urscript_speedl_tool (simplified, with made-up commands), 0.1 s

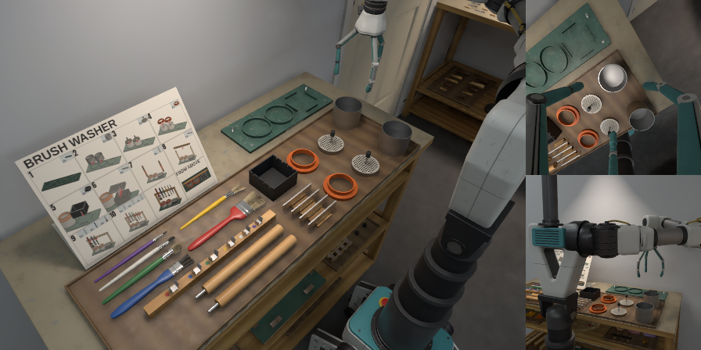R 310 642 1055, 0 100 0, 94 0 -33, 129, tips 0 -71 199, 62 35 199, -62 35 199. Base. Camera 851, 1 72 70, 100 -2 0

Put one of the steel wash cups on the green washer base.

speedl(in_tool([0.010, 0.005, 0.003, 0.00, 0.00, 0.00]), a=5)
rq_move(66)
set_thumb([0.000, 0.000, 0.000])
set_index([0.000, 0.000, 0.000])
set_middle([0.000, 0.000, 0.000])
set_base([0.000, -0.008, 0.00])
